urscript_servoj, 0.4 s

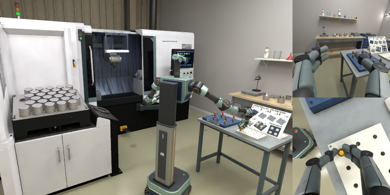R joints 31 47 33 66 -79 -4, 499 -601 68, 28 34 -90, 76 -64 0, 12, tips 0 -16 145, 12 10 147, -12 14 147. L joints -8 31 118 88 -27 37, 558 202 328, 80 -59 0, -59 -80 -1, 66, tips 0 42 145, 12 -41 147, -12 -41 147. Torso joints 810. Base. Camera -1769 -1040 926, 76 60 -25, 63 -78 2
servoj([0.5398, 0.8227, 0.5774, 1.1589, -1.3743, -0.0734]) # right
rq_move(231) # right
set_thumb([0.000, -0.016, 0.145]) # right
set_index([0.012, 0.010, 0.147]) # right
set_middle([-0.012, 0.014, 0.147]) # right
servoj([-0.1326, 0.5478, 2.0564, 1.5422, -0.4665, 0.6375]) # left
rq_move(121) # left
set_thumb([0.000, 0.042, 0.145]) # left
set_index([0.012, -0.041, 0.147]) # left
set_middle([-0.012, -0.041, 0.147]) # left
set_torso([0.810])
set_base([0.000, 0.000, 0.0000])

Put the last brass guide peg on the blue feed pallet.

servoj([0.4411, 0.8946, 0.7894, 1.2405, -1.4357, 0.0622]) # right
rq_move(255) # right
set_thumb([0.000, -0.011, 0.144]) # right
set_index([0.012, 0.006, 0.145]) # right
set_middle([-0.012, 0.009, 0.145]) # right
servoj([-0.1345, 0.5501, 2.0573, 1.5458, -0.4642, 0.6353]) # left
rq_move(120) # left
set_thumb([0.000, 0.043, 0.145]) # left
set_index([0.012, -0.041, 0.146]) # left
set_middle([-0.012, -0.041, 0.146]) # left
